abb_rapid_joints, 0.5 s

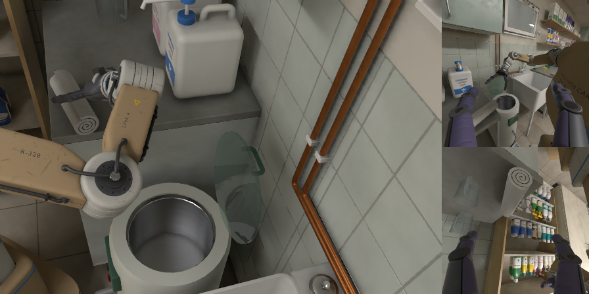R joints 43 62 -33 103 -65 20 -41, 406 -228 1066, 24 78 -57, -96 26 -4, 126, tips 0 -74 146, 0 74 147. L joints 35 60 -15 142 -38 22 -173, 265 105 1265, 6 -100 -8, -99 -7 13, 126, tips 0 75 146, 0 -74 147. Torso joints 579. Camera -153 -794 1772, 61 22 -76, 46 -88 12
T_ROB_R: MoveAbsJ [42.6,61.8,-32.8,103.2,-65.3,20.1,-41.5], vmax, fine, tool0;
T_ROB_R: g_MoveTo 126.1;
T_ROB_R: Set_thumb [0.0,-74.4,146.1];
T_ROB_R: Set_index [0.0,73.7,146.7];
T_ROB_L: MoveAbsJ [35.0,59.5,-15.2,141.9,-38.4,22.0,-173.0], vmax, fine, tool0;
T_ROB_L: g_MoveTo 126.1;
T_ROB_L: Set_thumb [0.0,74.6,146.0];
T_ROB_L: Set_index [0.0,-74.1,146.5];
Set_torso [578.9];

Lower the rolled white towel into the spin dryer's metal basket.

T_ROB_R: MoveAbsJ [43.8,62.4,-33.1,104.0,-65.0,20.3,-40.3], vmax, fine, tool0;
T_ROB_R: Set_index [0.0,73.6,146.8];
T_ROB_L: MoveAbsJ [35.8,59.2,-14.0,142.4,-39.0,22.0,-171.5], vmax, fine, tool0;
Set_torso [524.2];
